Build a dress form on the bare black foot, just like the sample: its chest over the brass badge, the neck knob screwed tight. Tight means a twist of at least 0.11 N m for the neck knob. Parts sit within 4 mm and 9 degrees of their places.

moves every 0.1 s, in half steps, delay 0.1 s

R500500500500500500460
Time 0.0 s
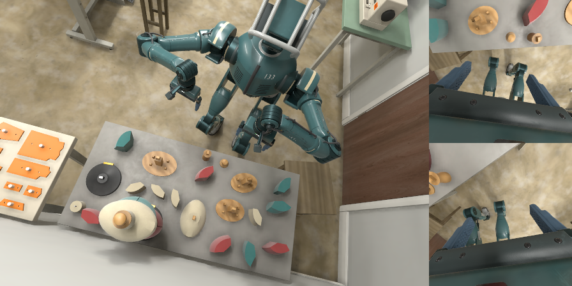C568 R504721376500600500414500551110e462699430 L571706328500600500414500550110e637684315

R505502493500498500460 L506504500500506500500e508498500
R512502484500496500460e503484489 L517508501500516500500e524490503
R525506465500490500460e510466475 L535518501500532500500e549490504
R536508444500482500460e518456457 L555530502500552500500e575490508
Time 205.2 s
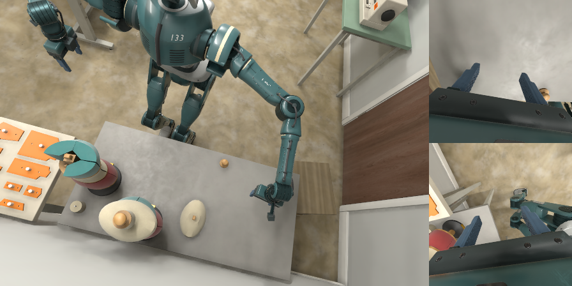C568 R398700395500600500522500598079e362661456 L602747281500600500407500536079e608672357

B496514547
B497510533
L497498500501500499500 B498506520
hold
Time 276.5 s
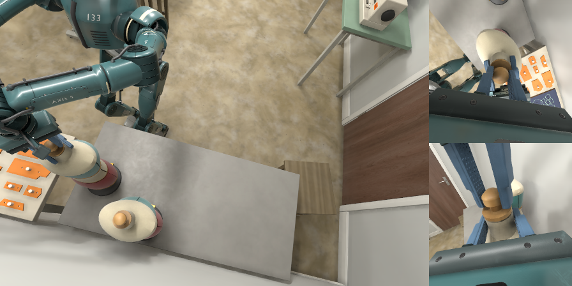C568 R420670297581521446445500417048e337660391 L416660299500600500407500464029e476624342

L501500501501612499500
L500500500500612500500e500510494
L500500500500612500500
L500500500500610500500
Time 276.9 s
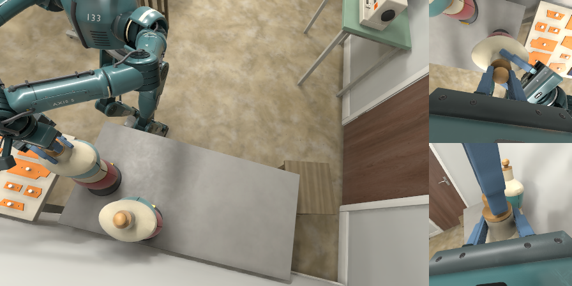C568 R420669297582521446445500417048e337660391 L416660299500600499411501545029e476626340

L500500500500610500500e500508494
L499500501499612499500
L500500503499612499500
L501500501501612499500e499510496
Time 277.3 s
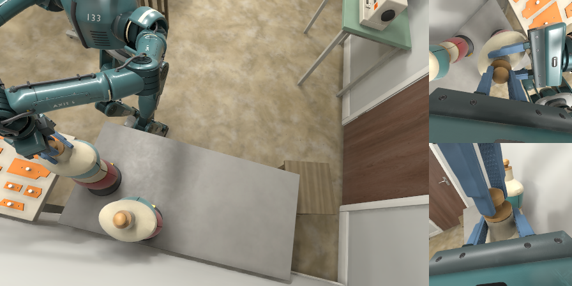C568 R420669297582521446445500417048e337660391 L416660299500600499464501593029e476628339

L501500499501612499500
L500500500500612500500
L501500501500612500500e502506496
L501500501500612500500
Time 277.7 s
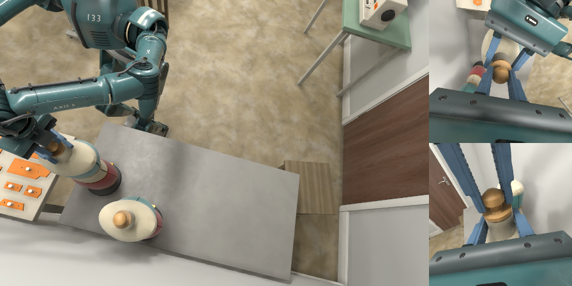C568 R420670297582521446445500417048e337660391 L416660299500600499545501589029e475631338

L501500501500610500500
L500500500500610500500e500506497
L500500500499612499500e501492504
L500498500499612499500
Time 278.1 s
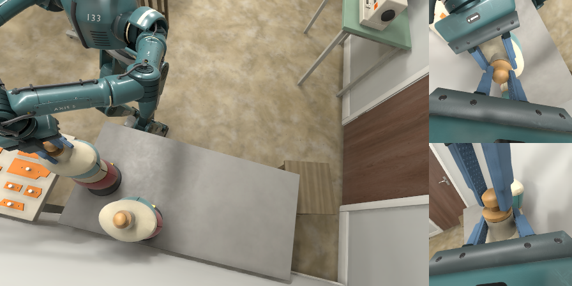C568 R420670297581521446445500417048e337660391 L416660299500600499599500516029e475631338

L501498501500612500500e501502499
L500500500500610500500
L501500501500604500500
L501500501500566500500e501502499
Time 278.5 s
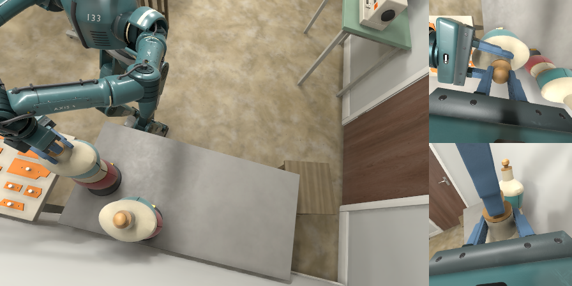C568 R420669297582521446445500417048e337660391 L416660299500600499585500447029e476632337

L500498500500524500514
L500498500500504500510
hold
hold
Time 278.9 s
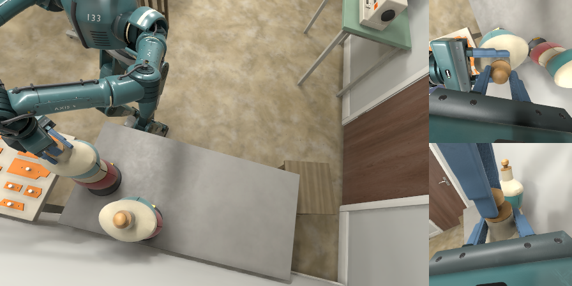C568 R419670297581521446445501417048e337660391 L416660300500600499572500431039e476633337

L500502500500492500500
L500502500500452500500
L500500500500412500500
L500498500500392500500e500488506
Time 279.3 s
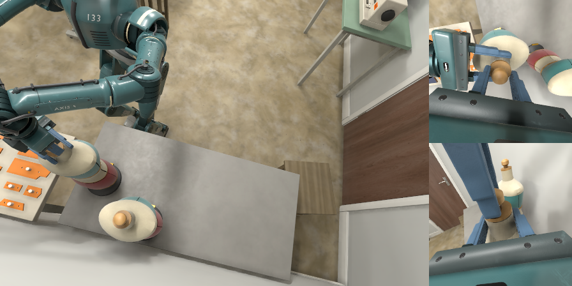C568 R420670297582521446445501417048e337660391 L416660300500600499587500451039e476633337

L500500500500390500500
L500500500500388500500e501488507
L499500501501390501500
L500500500499388501500
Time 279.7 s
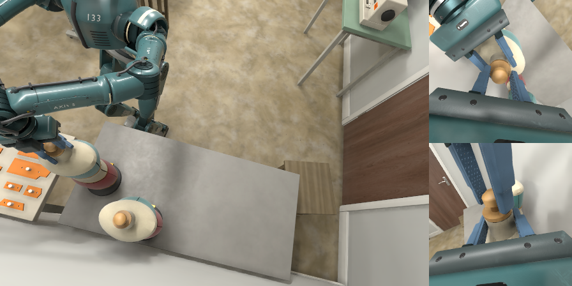C568 R420670297582521446445501417048e337660391 L416660300500600499592500540039e476630338

L500500500500388500500e501488507
L500500500500390500500
L499500499500388500500
L501500499500390500500e501488507
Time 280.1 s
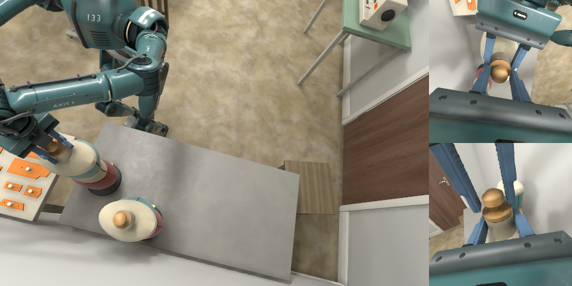C568 R420670297582521446445501417048e337660391 L416660300500600499541501591039e476628339

L501500499500388500500
L501500501499390501500
L500500500499388501500e502486509
L500500500501388501500
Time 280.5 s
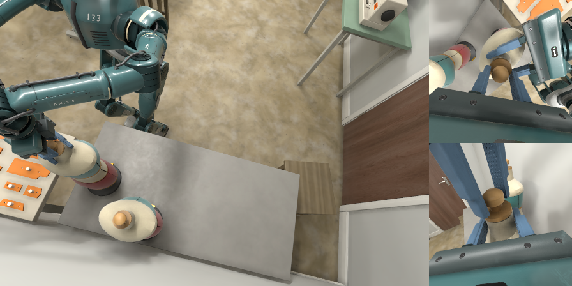C568 R420670297582521446445501417048e337660391 L416660299501600499460501592039e476626340

L499500501501388501500e497486508
L497500500500388500500
L499500499500390500500e495486510
L500500500500388500500
